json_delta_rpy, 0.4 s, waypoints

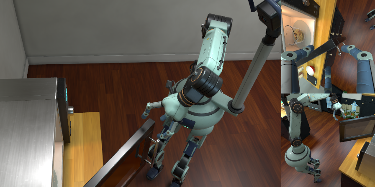R 504 46 1267, 27 -39 -88, -35 82 -46, 81, tips 0 -50 146, 41 24 147, -41 24 147. Camera 1098 307 2080, -60 -34 -72, -59 80 10

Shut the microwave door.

{"arm": {"position": {"x": 53.9, "y": 51.1, "z": -44.0}, "rotation": {"roll": -5.2, "pitch": -10.2, "yaw": -2.2}, "grip": 0.35, "thumb": {"thumb_x": 0.0, "thumb_y": 16.0, "thumb_z": -2.5}, "index": {"index_x": -18.4, "index_y": -11.2, "index_z": -3.9}, "middle": {"middle_x": 18.4, "middle_y": -11.2, "middle_z": -3.9}}}
